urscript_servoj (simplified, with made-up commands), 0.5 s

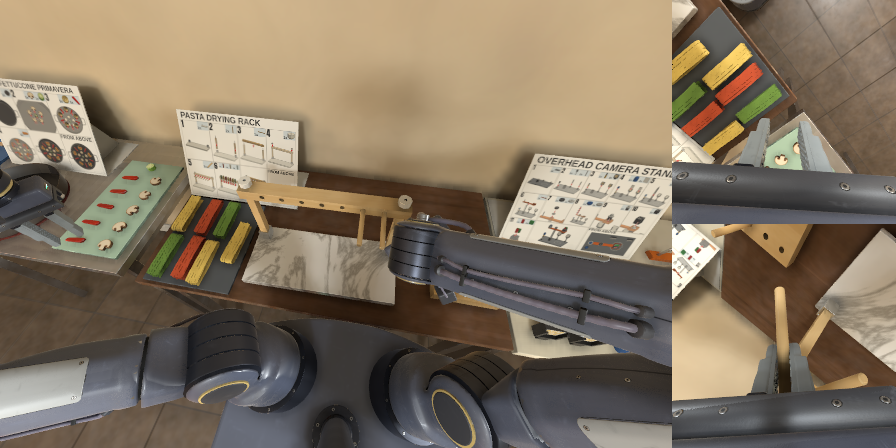R joints -27 3 24 134 -60 63 46, 336 -122 271, 58 -24 -78, -43 72 -54, 11. L joints -58 -43 -65 82 118 -105 -159, 212 599 303, 0 0 -100, -72 69 0, 30. Torso joints 530. Base. Camera 41 13 731, 55 9 -83, 16 -99 0
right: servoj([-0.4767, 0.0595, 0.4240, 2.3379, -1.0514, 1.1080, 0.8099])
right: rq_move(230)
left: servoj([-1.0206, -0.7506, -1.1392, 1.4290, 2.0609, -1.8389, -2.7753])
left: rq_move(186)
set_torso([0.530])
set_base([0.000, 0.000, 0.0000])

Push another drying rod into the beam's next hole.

right: servoj([-0.5680, 0.0281, 0.5333, 2.2631, -0.9654, 1.0961, 0.2002])
right: rq_move(255)
set_base([0.000, 0.000, 0.0002])
